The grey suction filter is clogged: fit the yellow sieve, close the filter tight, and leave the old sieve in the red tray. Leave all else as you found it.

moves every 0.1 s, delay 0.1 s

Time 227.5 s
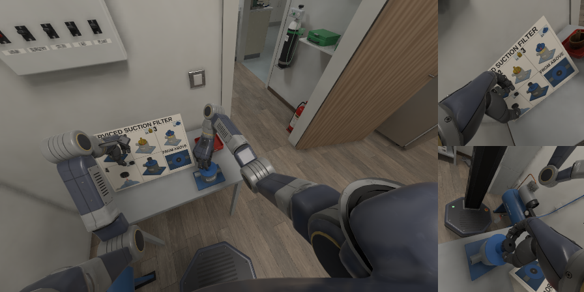C552 R486649347500600500444500417030t514523624i524568626m506569625r490540566l479539559e534612305 L409619335500600500525500403044t515482624i523424625m506423625r490459566l479461559e434624261

R501499498501552500500t503515497i499494498r500500497l500500497
R501499498500552500500t503516496i499492498m499492497r500500497
R501499498500551500500t503517496i499491498m499491497r500500497l501501498
R500499499500551500500t503518496m499490497r500500497l501501498
R500499499500551500500r500500497l500501498
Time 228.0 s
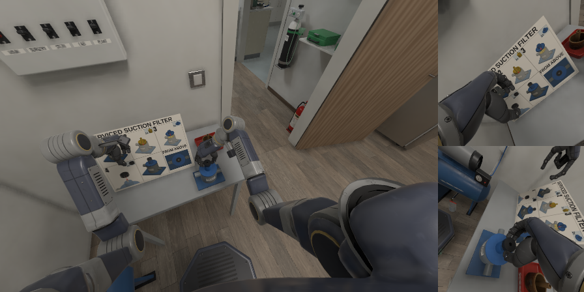C552 R486649347500600500400500502028t514526624i524569625m506568625r490540561l479540555e539627282 L409619335500600500524500403044t515482624i523424625m506423625r490459566l479461559e434624261

R500499499500551500500t503518495l500500498
R500500499500552499500r500501497l500500498
R500500499501552499500
R500500499501551499500
R500500499500551500500i498490497r499501499l500501499
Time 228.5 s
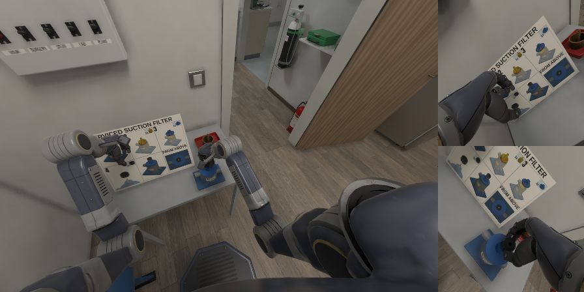C551 R486649348500600500448501585028t515526624i524569625m506568625r490541557l479541552e540631268 L409619335500600500525500403044t515482624i523424625m506423625r490459566l479461559e433624262

R500500499500552500500
R500500499500552500500
R500499499500552500500r500502499
R500499499500552499500
R501499499500552499500
